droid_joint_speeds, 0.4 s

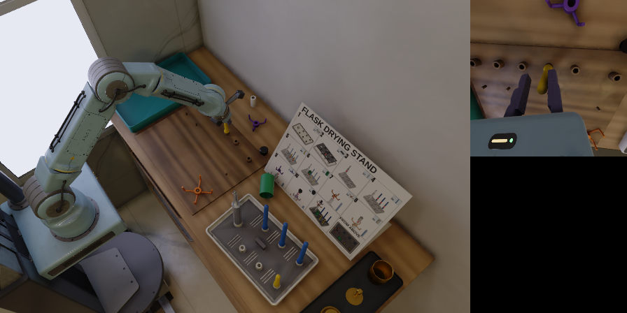R joints -2 43 -12 93 26 32 124, 681 -34 90, 35 10 -93, 25 -97 -1, 30. Torso joints 514. Base. Camera 246 -743 1145, 29 45 -84, 80 -60 -5

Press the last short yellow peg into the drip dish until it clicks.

[0.00, 0.00, 0.00, 0.00, 0.00, 0.00, 0.00, 0.99, 0.000, 0.000, 0.000, 0.000]
